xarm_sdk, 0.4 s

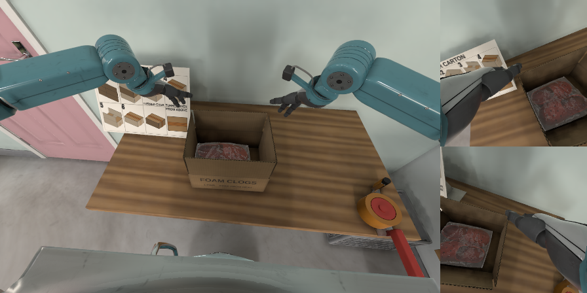R 482 -147 1076, -23 35 -91, 90 -28 -33, 25, tips 68 88 87, 31 123 114, 6 133 120. L 501 164 1069, -24 -34 -91, -95 -13 29, 25, tips 69 -87 86, 31 -123 113, 5 -132 120. Base. Head 4 54. Camera 109 5 1463, 59 4 -81, 7 -100 0
right.set_servo_cartesian([481.8, -147.2, 1075.7, -160.0, -14.4, 67.4])
right.set_gripper_position(225)
right.move_thumb(68.2, 87.5, 87.2)
right.move_index(31.3, 123.2, 113.7)
right.move_middle(5.7, 132.6, 120.4)
left.set_servo_cartesian([500.8, 163.6, 1069.4, 162.1, -17.0, -76.8])
left.set_gripper_position(223)
left.move_thumb(68.7, -87.4, 86.3)
left.move_index(31.2, -123.3, 113.1)
left.move_middle(5.3, -131.9, 120.1)
base.move(0.0, 0.0, 0.0)
head.move(4.0, 54.0)

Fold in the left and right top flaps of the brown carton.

right.set_servo_cartesian([519.5, -189.0, 1066.6, -164.3, -19.1, 84.4])
right.set_gripper_position(222)
right.move_thumb(67.6, 87.8, 87.0)
right.move_index(31.3, 123.0, 113.7)
left.set_servo_cartesian([519.8, 183.4, 1064.2, 164.4, -19.0, -85.0])
left.set_gripper_position(221)
left.move_thumb(67.9, -88.1, 86.6)
left.move_index(31.2, -123.3, 113.0)
head.move(3.9, 54.0)
